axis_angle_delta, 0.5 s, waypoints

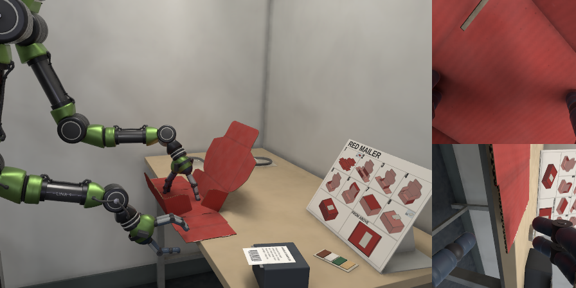R 497 -257 4, 93 -15 -33, 34 1 94, 59, tips 0 -39 146, 12 37 147, -12 38 147. L 592 71 16, 0 0 -100, 64 -76 0, 126, tips 0 75 145, 12 -74 146, -12 -74 146. Base. Camera 234 -1253 553, 34 91 -24, 94 -35 2

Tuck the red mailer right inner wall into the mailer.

right position: 0.9 -0.2 -0.2; rotation: 0.03 -1.00 0.00 6.4; gripper: 3.5; thumb: 0.0 1.2 0.0; index: 0.0 -1.1 0.0; middle: 0.0 -1.1 0.0
left position: -0.3 0.1 -1.3; rotation: -0.87 -0.19 -0.46 0.7; gripper: 11.6; thumb: 0.0 -0.1 0.1; index: 0.0 0.4 0.2; middle: 0.0 0.7 0.3
base: 0.0 0.0 0.0
